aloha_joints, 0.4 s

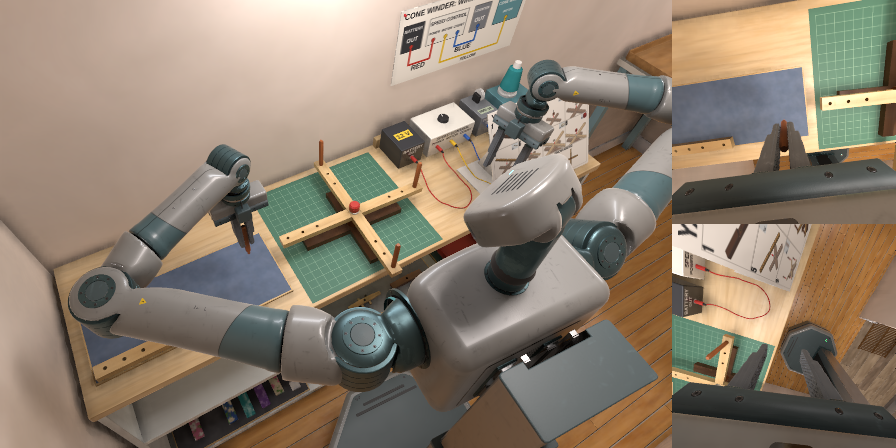R joints 134 73 -121 131 -67 86 -51, 407 -350 249, -3 14 -99, -97 -25 0, 60. L joints 89 59 -83 118 93 -96 65, 518 315 171, -1 0 -100, 9 -100 0, 13. Torso joints 733. Base. Camera -155 410 1101, 54 -27 -80, -42 -90 3
[1.558, 1.023, -1.456, 2.068, 1.618, -1.668, 1.135, 0.10, 2.346, 1.274, -2.120, 2.282, -1.178, 1.493, -0.882, 0.47, 0.733, 0.000, 0.000, 0.000]

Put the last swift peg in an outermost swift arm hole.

[1.546, 0.815, -1.475, 2.019, 1.592, -1.645, 1.293, 0.00, 2.348, 1.275, -2.119, 2.283, -1.176, 1.494, -0.881, 0.47, 0.732, 0.000, 0.000, 0.000]
